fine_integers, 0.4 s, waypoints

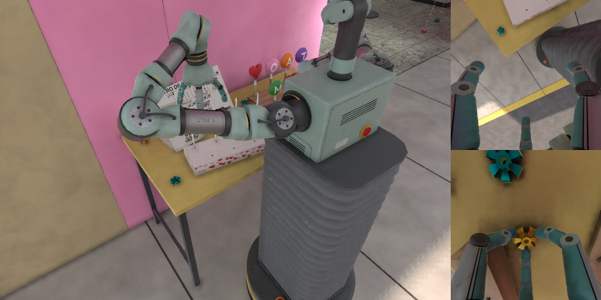R 520 -396 28, 0 0 -100, 84 -54 0, 36, tips 0 -26 146, 22 13 146, -23 14 146. L 243 339 469, 0 0 -100, 0 -100 0, 142, tips 0 82 147, 71 -41 147, -71 -41 147. Base. Camera -475 684 988, 65 -38 -66, -54 -84 -4
51995,-39640,2773,27573,15017,19,3633,0,-2564,14638,2245,1325,14623,-2298,1376,14611,24343,33862,46891,-31407,-22,51,14210,0,8200,14657,7109,-4104,14653,-7107,-4104,14654,0,0,0

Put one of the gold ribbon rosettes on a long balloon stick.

51863,-39549,7304,27579,15011,14,2133,0,-2005,14485,1880,1025,14456,-1866,1019,14471,24250,33883,46906,-31404,-20,34,14210,0,8202,14656,7110,-4105,14652,-7109,-4105,14653,-1,-3,-2
